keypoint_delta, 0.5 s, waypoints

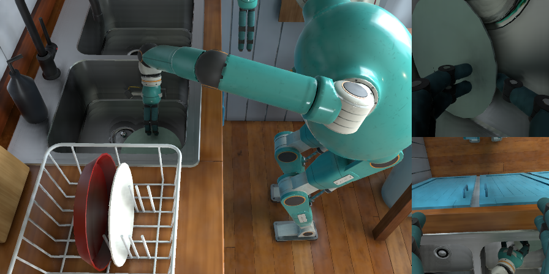R 106 719 917, 0 100 0, -2 0 -100, 126, tips 0 -75 146, 12 74 147, -12 74 147. L -171 993 769, -2 85 -52, 2 52 85, 24, tips 0 24 146, 12 -17 146, -12 -17 146. Camera 1775, 0 80 60, 100 0 0

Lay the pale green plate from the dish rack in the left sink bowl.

R500500500 L502478517499498498499503506t500497499i500499500m500499500
